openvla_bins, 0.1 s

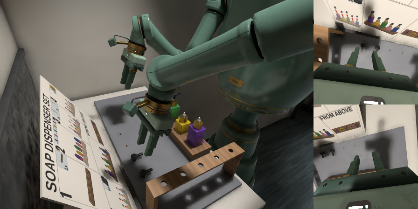R -119 -81 675, -34 87 36, -48 -49 73, 38. L -33 115 492, -26 87 41, -48 -49 73, 38. Base. Camera 493, 4 -84 -54

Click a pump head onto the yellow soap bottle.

128 128 128 128 128 128 88 122 130 139 128 128 128 88 128 128 128
